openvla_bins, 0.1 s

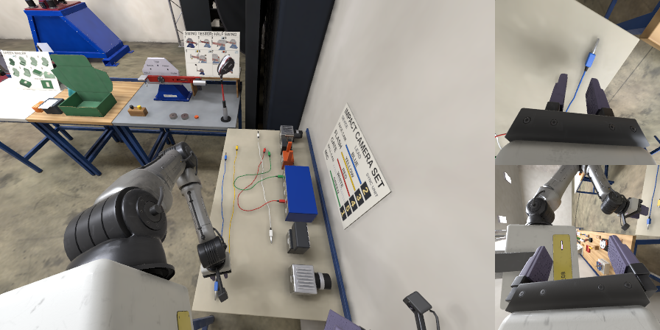R 141 267 285, -84 -28 46, 31 46 84, 94. L -104 400 670, 4 77 64, -99 14 -10, 34. Base. Head 69 52. Camera 1664, 0 -62 -78

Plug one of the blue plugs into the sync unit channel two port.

128 128 128 128 128 128 255 125 133 129 128 133 134 91 128 128 128 128 128
